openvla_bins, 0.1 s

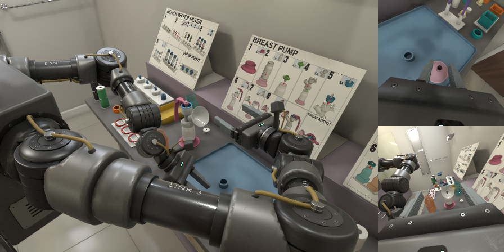R 123 -32 778, -56 -46 69, 83 -37 43, 91. L 43 190 811, 73 66 16, -36 57 -74, 37. Base. Camera 710, -6 -81 -59

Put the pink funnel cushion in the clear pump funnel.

128 128 128 128 128 128 212 128 131 130 128 128 128 86 128 128 128
